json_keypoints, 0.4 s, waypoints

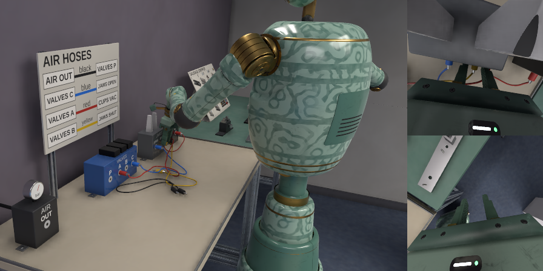R 338 -429 149, 30 -16 -94, -17 -98 11, 34. L 544 173 61, 19 9 -98, 51 -86 2, 29. Base. Camera -710 1078 625, 71 -63 -32, -65 -76 6
{"right": {"points": [302.0, -409.7, 261.6, 342.7, -402.2, 145.8, 333.6, -455.0, 151.7]}, "left": {"points": [520.9, 162.6, 178.2, 556.7, 151.7, 61.6, 531.7, 194.3, 60.4]}, "base": [0.0, 0.0, 0.000]}

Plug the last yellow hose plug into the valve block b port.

{"right": {"points": [301.1, -409.5, 261.5, 342.9, -401.9, 146.1, 333.7, -454.7, 151.9]}, "left": {"points": [475.7, 193.1, 233.3, 514.1, 190.4, 117.5, 488.7, 226.8, 116.7]}, "base": [-0.1, 0.1, 0.000]}
